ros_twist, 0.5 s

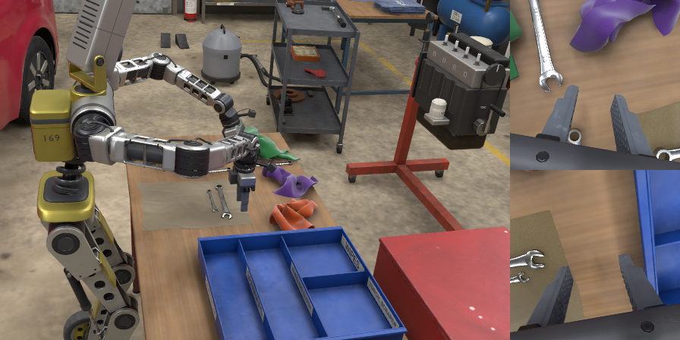R 485 -189 132, 0 0 -100, 0 -100 0, 50. L 586 210 93, 41 -17 -90, -38 -92 0, 36. Base. Camera 86 -1706 1130, 24 84 -49, 97 -23 7

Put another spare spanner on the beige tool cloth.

right_twist: {linear: {x: 0.000, y: 0.000, z: 0.000}, angular: {x: 0.00, y: 0.00, z: 0.00}}
right_gripper: {position: 0.050}
left_twist: {linear: {x: 0.144, y: 0.069, z: -0.031}, angular: {x: -0.05, y: -0.27, z: 0.56}}
left_gripper: {position: 0.036}
cmd_vel: {linear: {x: 0.000, y: 0.000}, angular: {z: 0.000}}
